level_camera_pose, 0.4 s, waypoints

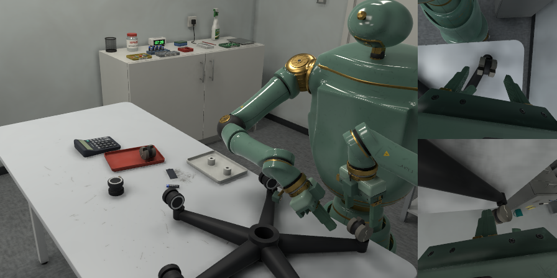R 339 617 836, 67 67 -31, 43 -1 90, 0. L 408 571 830, 20 98 8, 38 0 -93, 78. Base. Camera 698, 1 42 91, 100 -3 0
R585654459567567469543499590000 L602643457520598508538500407078 B500500500

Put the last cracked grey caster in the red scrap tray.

R584661459567567468543500590000 L604655459520598508538500408078
